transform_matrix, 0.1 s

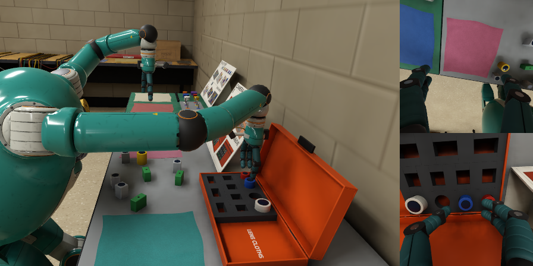R 666 -134 87, 0 0 -100, 14 99 0, 56, tips 0 -37 146, 12 36 147, -12 36 147. L 401 328 231, -1 0 -100, 0 -100 0, 126, tips 0 75 145, 12 -74 147, -12 -74 147. Base. Camera 250 -939 518, 27 90 -34, 96 -27 5
right matrix: -0.990 0.138 -0.003 0.666 0.138 0.990 -0.005 -0.134 0.003 -0.005 -1.000 0.087; gripper: 0.056; thumb: 0.000 -0.037 0.146; index: 0.012 0.036 0.147; middle: -0.012 0.036 0.147
left matrix: 1.000 0.002 -0.009 0.401 0.002 -1.000 0.001 0.328 -0.009 -0.001 -1.000 0.231; gripper: 0.126; thumb: 0.000 0.075 0.145; index: 0.012 -0.074 0.147; middle: -0.012 -0.074 0.147
base: 0.000 0.000 0.000

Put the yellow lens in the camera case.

right matrix: -0.992 0.129 -0.004 0.647 0.129 0.992 -0.005 -0.116 0.003 -0.005 -1.000 0.094; thumb: 0.000 -0.038 0.146
